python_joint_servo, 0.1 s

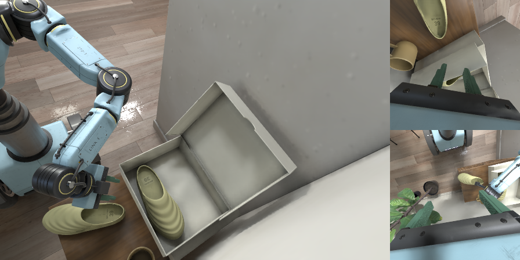R joints 130 4 -87 55 -58 115 -120, 421 -16 1169, 0 0 -100, 0 100 0, 110. L joints 80 27 -81 80 56 -112 94, 543 240 808, 10 49 -87, -75 62 26, 40. Torso joints 129. Camera 766 220 1531, -33 43 -84, 54 82 20
right.servo_j([2.265, 0.064, -1.526, 0.963, -1.010, 2.012, -2.097])
right.gripper.move(0.110)
left.servo_j([1.390, 0.464, -1.406, 1.396, 0.981, -1.948, 1.643])
left.gripper.move(0.040)
torso.move(0.129)

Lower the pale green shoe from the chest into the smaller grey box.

left.servo_j([1.410, 0.382, -1.533, 1.333, 1.108, -1.864, 1.839])
